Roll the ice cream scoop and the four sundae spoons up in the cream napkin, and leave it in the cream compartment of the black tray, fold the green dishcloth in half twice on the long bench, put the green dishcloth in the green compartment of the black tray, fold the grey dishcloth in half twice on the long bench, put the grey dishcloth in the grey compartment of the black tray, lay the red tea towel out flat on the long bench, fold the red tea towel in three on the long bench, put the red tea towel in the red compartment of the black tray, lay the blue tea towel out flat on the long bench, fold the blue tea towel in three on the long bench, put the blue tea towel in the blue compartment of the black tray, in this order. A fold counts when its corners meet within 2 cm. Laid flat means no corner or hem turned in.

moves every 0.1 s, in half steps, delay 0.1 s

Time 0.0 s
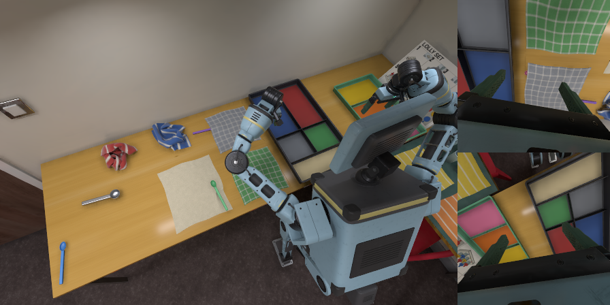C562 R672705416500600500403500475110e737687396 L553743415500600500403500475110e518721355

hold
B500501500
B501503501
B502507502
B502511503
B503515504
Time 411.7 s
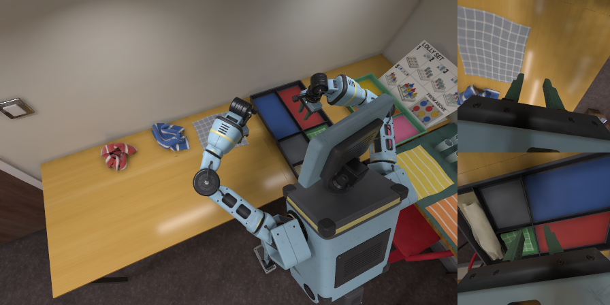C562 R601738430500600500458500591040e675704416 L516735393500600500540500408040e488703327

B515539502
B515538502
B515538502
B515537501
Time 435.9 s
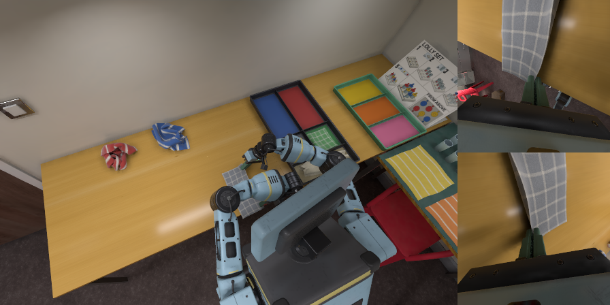C562 R529777373453585479422448465002e629739364 L550777326453585479578552535002e505714313

R491496495e496492500 L491496496e498476493
R493496495e496494500 L493494495e500480496
R500492500 L501488498e501490498
R506488502 L506484500e506504502
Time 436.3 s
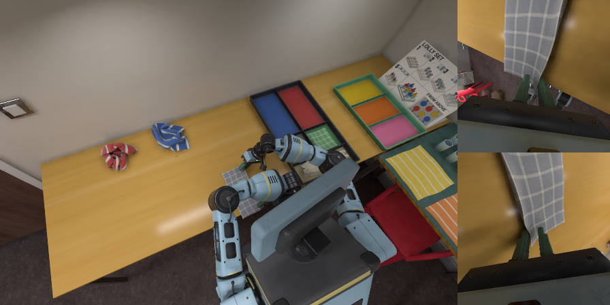C562 R527777372453585479422448465018e627738364 L548776326453586479578551535018e504710312

R507490503 L506488502e500520504
Le496534505
Re500498500 Le493536506
R502494501500500500504 L502496501500498500504
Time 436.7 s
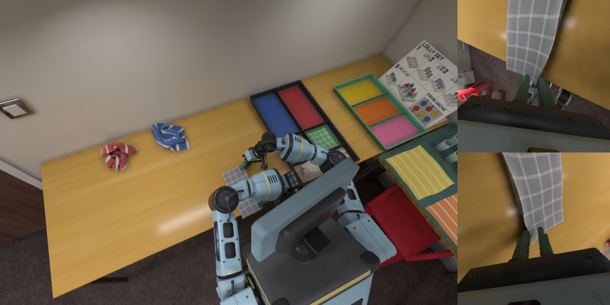C562 R528775373453585479422448465018e628738364 L549774326453586479578551535018e503712312

R506486502 L507490505
R509480504 L510482506
R511478504 L513480505
R510478506501502498500 L506480502501504498500
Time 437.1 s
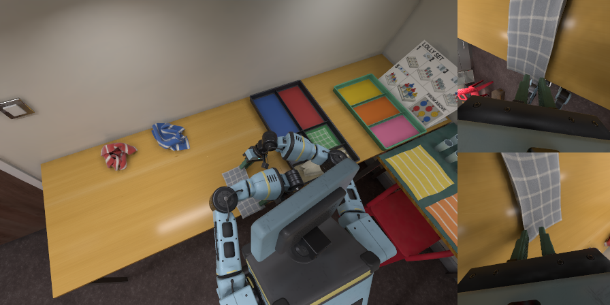C562 R529772373453585479422448465022e629736365 L551772327453586478578551536018e504715313

R510478506502508494500 L496480500503508493500e481476493
R513472505504514489505 L482476495506512485505e459456484
R519464507507518483500 L474468490509518478500e439442474
R523464502505522482503 L469466490508522475503e429446468
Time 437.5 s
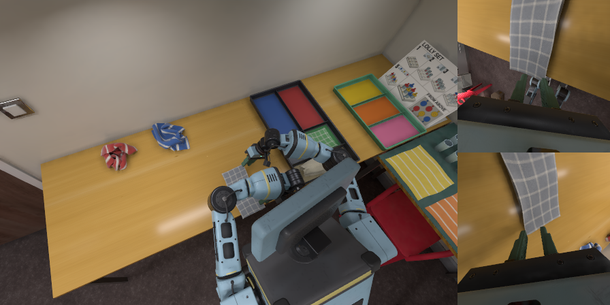C562 R532767375455588483418452469027e630732365 L550767327457589483583546532027e501709311

R521466495501524486500 L467470496507526477500e432450465
R523484492495526490500 L467480496507530483500e440468468
R520490493493528495500 L469484497507532488500e447480471
R517492489491530496503 L468488498505534491500e452492475
